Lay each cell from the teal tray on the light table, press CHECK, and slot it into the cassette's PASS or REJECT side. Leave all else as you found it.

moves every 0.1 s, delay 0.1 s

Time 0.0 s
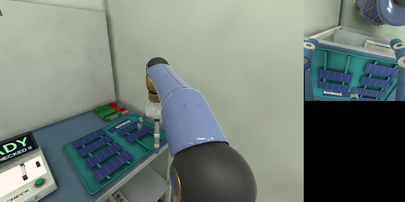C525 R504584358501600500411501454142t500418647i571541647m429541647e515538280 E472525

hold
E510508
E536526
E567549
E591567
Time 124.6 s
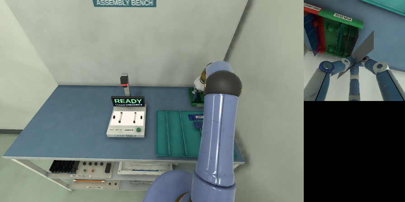C545 R577650423499591542403489522000t500491647i507504646m495503647e547561325 E500546

R538504519501487496500
R524507513501492497500
R512509507501496498500
R504506503
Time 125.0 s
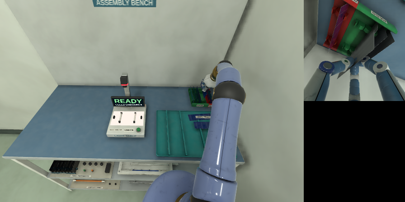C545 R592652430498591542400495506000t500491647i507504646m495503647e560576331 E500546

hold
hold
R500500500
R500502500
R499510499502500499500
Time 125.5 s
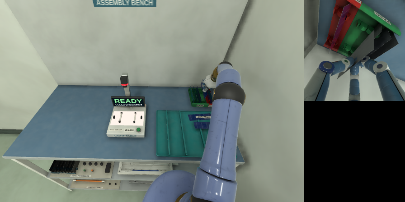C545 R593653431498590543400495505000t500491647i507504646m495503647e561577332 E500546

R498519499504500498500
R498521500504500498500
R499519500
R499514500501500500500
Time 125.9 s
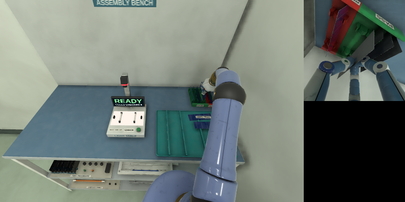C545 R592660431499589546400497505000t500491647i507504646m495503647e561577331 E500546

R500511499
R500507497
R500505496
R499504498499500500500
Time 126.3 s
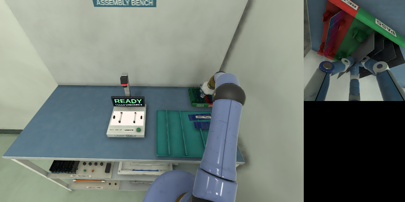C545 R592665430499588547400497505000t500491647i507504646m495503647e562578332 E500546

R499504500498500500500
R500505502496500500500
R500506503496500500500
R499507503496500500500
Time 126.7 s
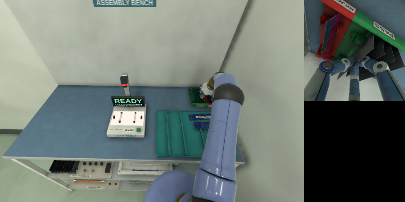C545 R592667430499590544400497505000t500491647i507504646m495503647e562580333 E500546

R499506502496500500500
hold
R500501500
hold
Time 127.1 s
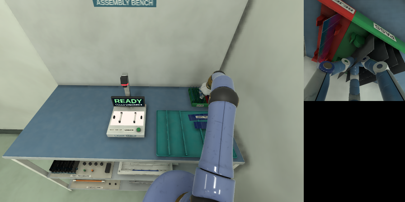C545 R591669431499592540400497505000t500491647i507504646m495503647e561585335 E500546

hold
Rt500503499i497498498m504498498
Rt500500501i500500501m501500500
Rt500499500i501500500m499500500
Rt500499500i501501500m498501500
Rt500498499i502501499
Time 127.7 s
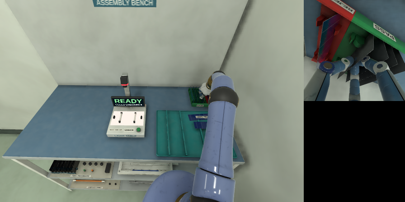C545 R591669431499592540400497505002t500490648i508505647m494504647e561585335 E500546

Rt500497499i502501499m497501499
Rt500495499i505503499m493504499
Rt500497500i505503501m494503500
Ri505504501
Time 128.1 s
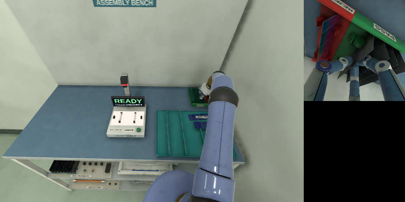C545 R591670431499592540400497505008t500487646i510505646m491506646e561585335 E500546

Ri505504501
Ri504504501
R500500500
R500496500
R500490500
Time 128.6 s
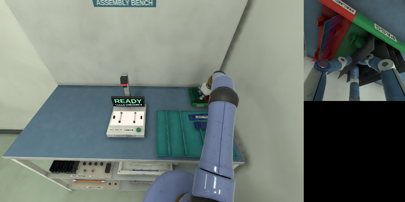C545 R592669431499592540400497505015t500485647i514507646m487508647e561585335 E500546

R500483500
R500479499500501501500i500502501
R499477495499504502500i498499500
R498475488498507503500i497498500
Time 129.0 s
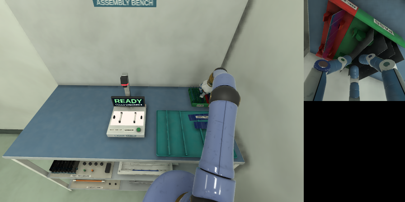C545 R592663431499592540400496505017t500485647i516510647m487508647e561582334 E500546

R496480478496513506500e489474490
R495490469495519509500
R494497462495523511500
R495500456495526513500
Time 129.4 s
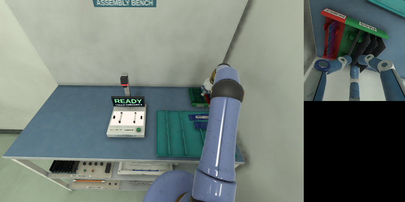C545 R590656422498593536404489524015t500485647i513508647m487508647e557571330 E500546

R495501453496527515500
R494503452497528516500
R494503451499528516500
R494503452501528515500
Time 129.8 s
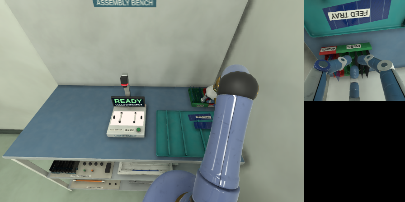C545 R587656402493594535425472560014t500485647i513508647m487508647e555558319 E500546

R493502452502528515500
R492501451504528515500e500476466
R491500451506527514500
R492500455507525512500
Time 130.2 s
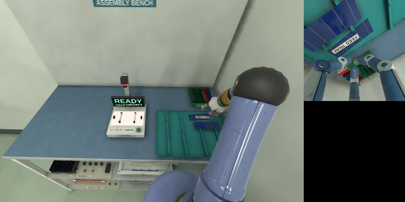C545 R583657382489589543463456582014t500485647i513508647m487508647e555546305 E500546

R493504462506521510500
R494511471505516507500
R496516481503511505500
R498519490501506503500
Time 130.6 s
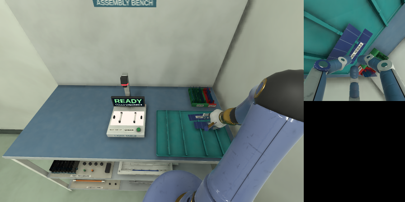C545 R579659366492583555497444583014t500485647i513508647m487508647e558540292 E500546

R499516497
R500509500500501500500
hold
hold
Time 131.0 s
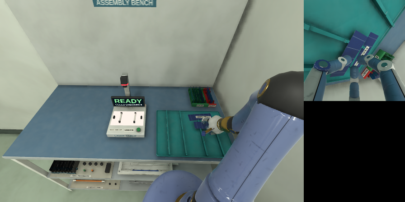C545 R579665363494582557503443582014t500485647i513508647m487508647e561542295 E500546

hold
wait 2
R499499500
hold
hold
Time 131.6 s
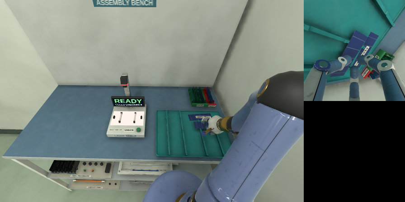C545 R579665364494582557504443582014t500485647i513508647m487508647e560542295 E500546

R500500501
hold
R502502501t500498500i502501500m498501500
R511511503t500493500i506503500m494503500
R519521506
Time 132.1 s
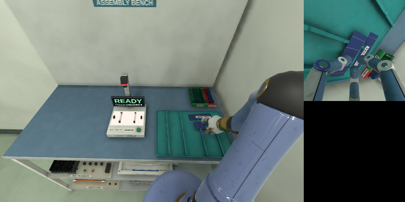C545 R579665364494582557503443582015t500485647i513508647m486508647e561542295 E500546

R515522506
R506516506
R501510506
R500507506
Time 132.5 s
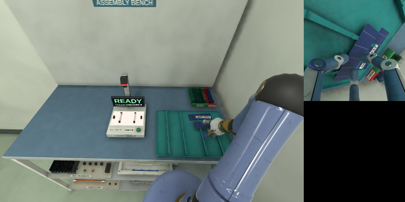C545 R584673366493582557503443582027t500478647i519511647m481511647e567548302 E500546

R500503507
R500501508
R500499507
R500497506
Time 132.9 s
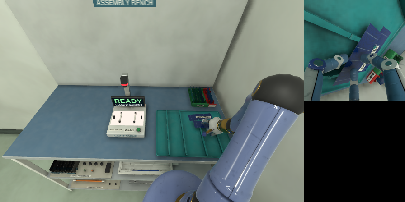C545 R585675369494582557504443582028t500478647i519511647m481511647e567550304 E500546

R500497504
hold
hold
hold
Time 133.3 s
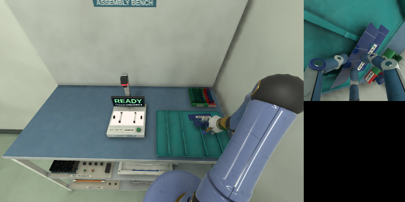C545 R585674371494582557503443582028t500478647i519511647m481511647e567550305 E500546

R501496502t500506500i495497500m505497500
R501493504
R500493504t500506500i495497500m505497500
R500494503t500506500i495497500m505497500
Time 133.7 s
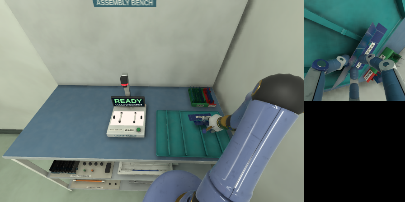C545 R585673372494582557503443582018t500483647i515509647m485508647e567550304 E500546

R500494503t500506500i495497500m505497500
R500495502t500506500i495497500m505497500
R499496502t500506499i494497499m506497499
R500497502t500506499i494497499m506497499
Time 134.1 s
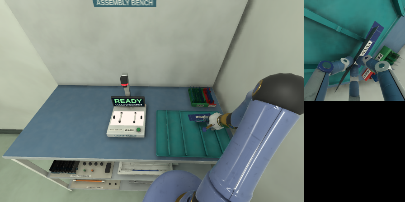C545 R585671373494582557503443582006t500490647i509506647m490505647e566549303 E500546

Rt500501499i495497499m506497499
R500499501t500503498i497497497m504497497
Rt500507496i494495495m506495495
R500498500t500507497i493496495m506496495
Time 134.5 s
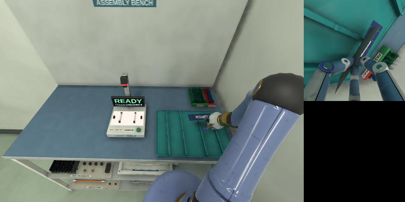C545 R585670374494582557503443582001t500491647i507504647m493504647e566548303 E500546

R499490500499500500500
R496480500497500500500
R487474500496500500500
R476474500495500500500
